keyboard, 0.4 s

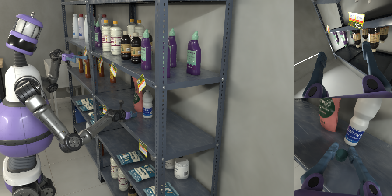R -99 681 1718, 54 27 79, 82 0 -57, 26. L -448 329 1829, 89 7 -44, 44 1 90, 100. Camera 729, 0 31 95, 100 1 0

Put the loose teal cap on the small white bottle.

R> d25 r83 w13 e3 x26
